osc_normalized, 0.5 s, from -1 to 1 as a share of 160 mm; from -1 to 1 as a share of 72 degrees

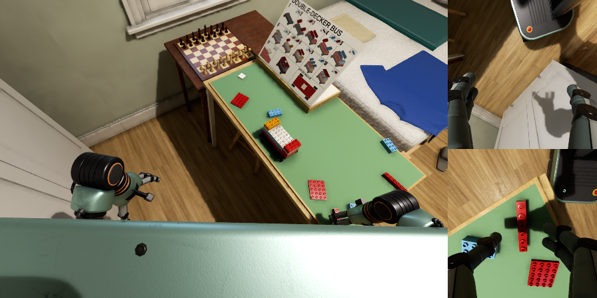R 229 -424 65, 0 0 -100, -10 100 0, 59, tips 0 -39 146, 12 37 146, -12 37 146. L 258 257 197, 0 0 -100, -93 36 0, 126, tips 0 75 145, 12 -74 147, -12 -74 147. Base. Camera 114 0 817, 46 1 -89, 2 -100 0

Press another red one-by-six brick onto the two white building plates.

[-0.003, -0.003, -0.130, 0.000, 0.000, 0.000, 0.50, 0.000, 0.053, -0.006, 0.000, -0.031, 0.001, 0.000, -0.031, 0.001, 0.000, 0.000, 0.000, 0.000, 0.000, 0.000, -1.00, 0.000, 0.000, 0.000, 0.000, 0.000, 0.000, 0.000, 0.000, 0.000, 0.000, 0.000, 0.000]
